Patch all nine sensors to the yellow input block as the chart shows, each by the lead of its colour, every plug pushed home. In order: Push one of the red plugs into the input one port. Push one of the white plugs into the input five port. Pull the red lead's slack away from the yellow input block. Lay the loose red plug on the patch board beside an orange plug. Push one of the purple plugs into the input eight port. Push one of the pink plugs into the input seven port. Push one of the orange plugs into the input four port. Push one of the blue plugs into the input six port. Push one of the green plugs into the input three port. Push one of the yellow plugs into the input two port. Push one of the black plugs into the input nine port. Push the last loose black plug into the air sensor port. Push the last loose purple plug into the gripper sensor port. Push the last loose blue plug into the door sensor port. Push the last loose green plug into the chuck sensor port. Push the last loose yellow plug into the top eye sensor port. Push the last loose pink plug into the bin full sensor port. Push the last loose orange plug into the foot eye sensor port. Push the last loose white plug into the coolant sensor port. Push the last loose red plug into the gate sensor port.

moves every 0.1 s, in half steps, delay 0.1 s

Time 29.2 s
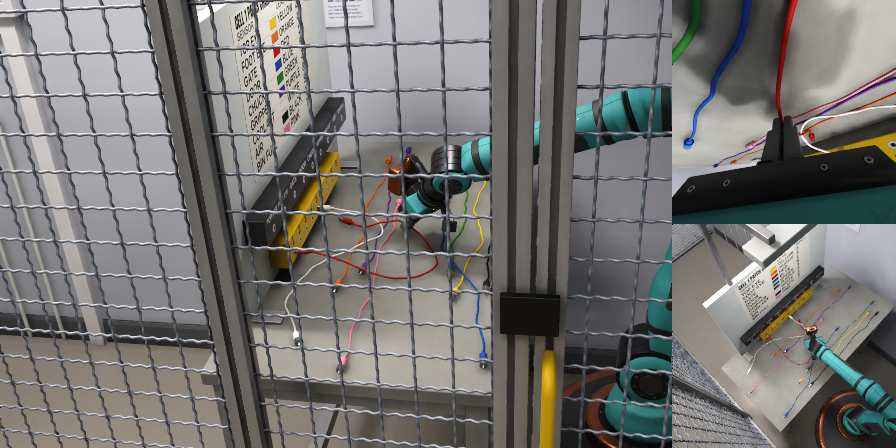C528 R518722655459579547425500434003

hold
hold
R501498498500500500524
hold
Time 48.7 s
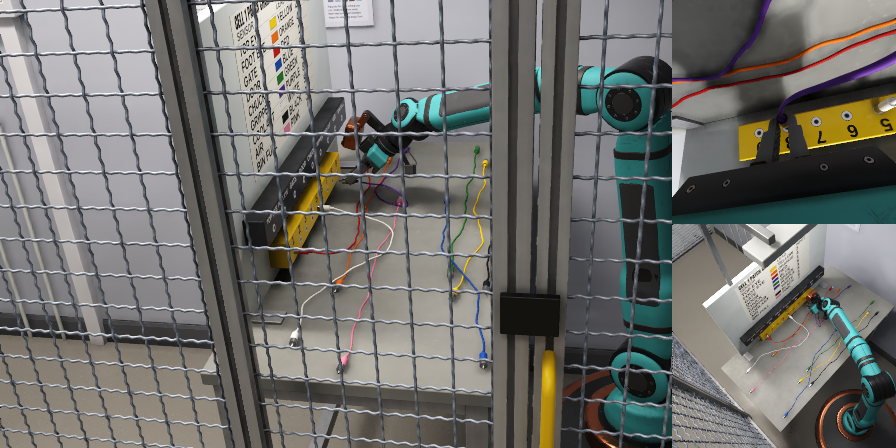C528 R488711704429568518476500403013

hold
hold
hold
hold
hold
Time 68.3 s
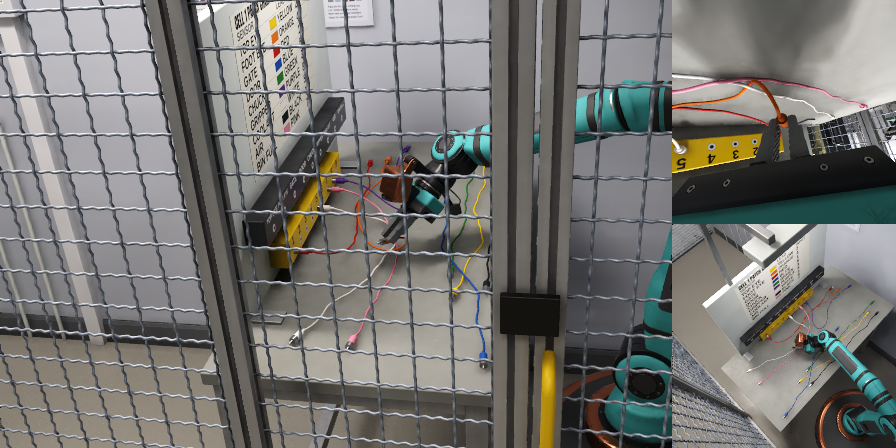C528 R506713628430564470540501409013

R431492579501552496500
R419492575501552496500
R412490572500550498500
R411490565500548498500
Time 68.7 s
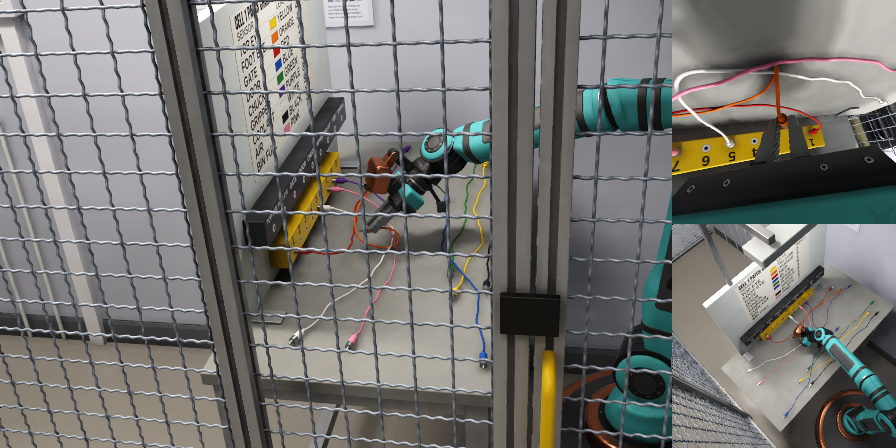C528 R497713641426566490513500401013

R412492559500546498500
R416492549500542498500
R425492541502536500500
R443494530502526500500
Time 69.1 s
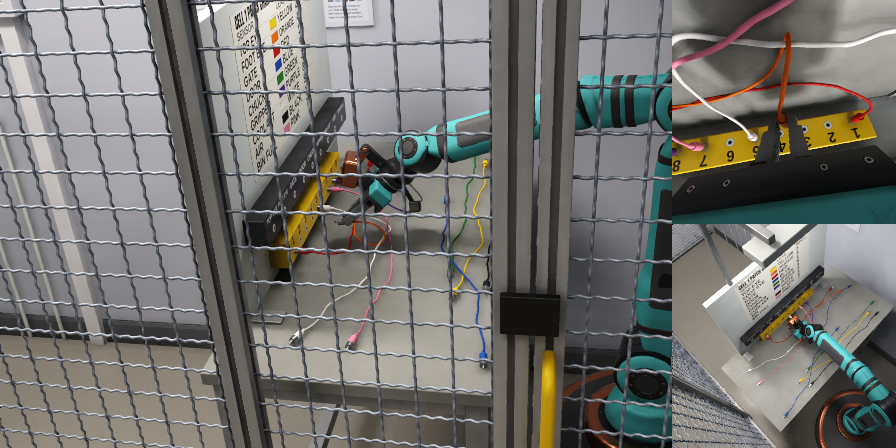C528 R481712652428568511484499401013

R466494516
hold
R496494501
hold
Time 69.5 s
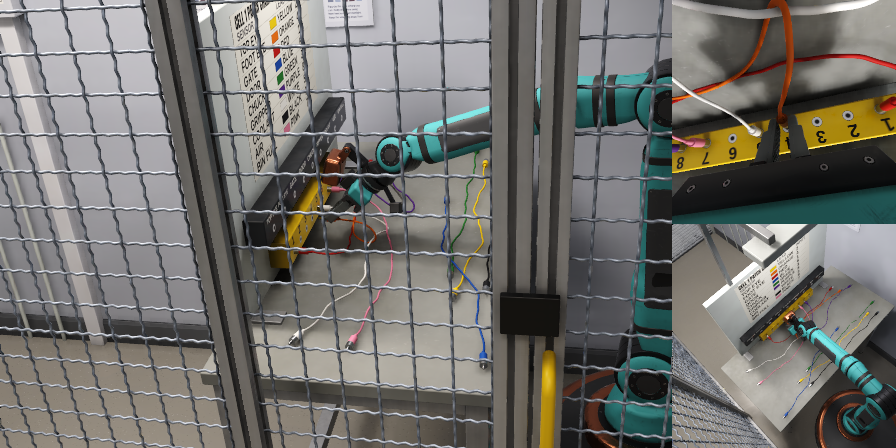C528 R475711655429568518476500403013

hold
hold
hold
hold
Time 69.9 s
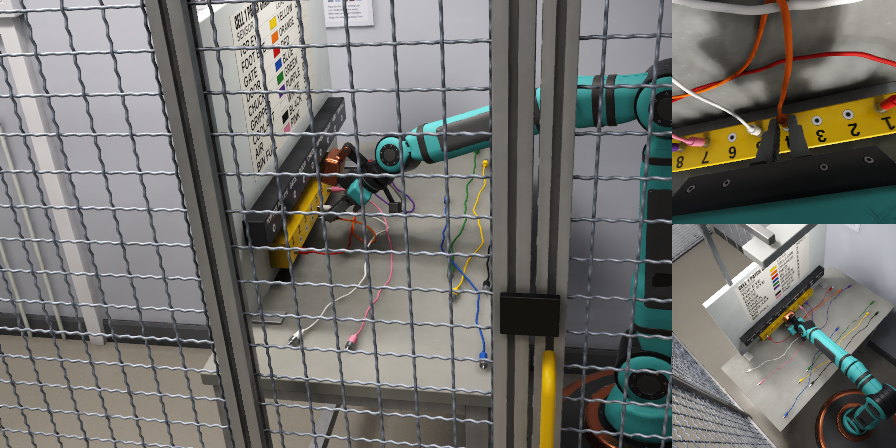C528 R475711655429568518476500403013

R492498502500502500500
R483498504
R477500506
R479500505500502500500
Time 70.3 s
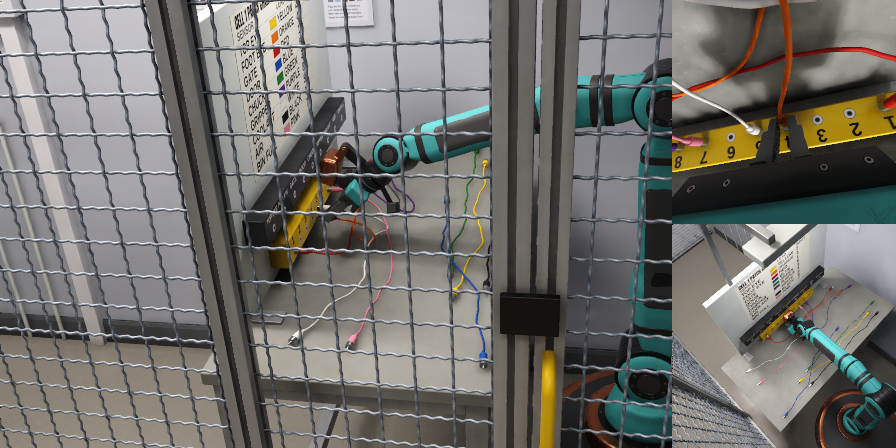C528 R473711656429568519475500403013

R481498505
R481496505
R481498505501500502500
R479498506
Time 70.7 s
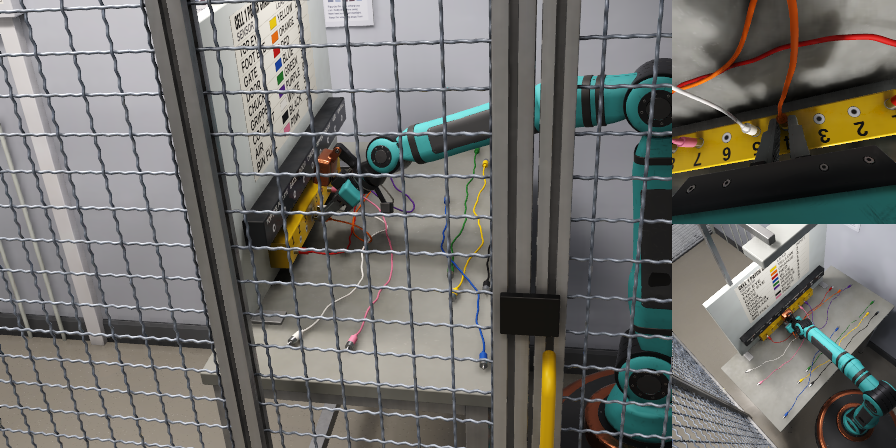C528 R471712657430569519474500403013

hold
hold
R496496501
R502496499501500502500
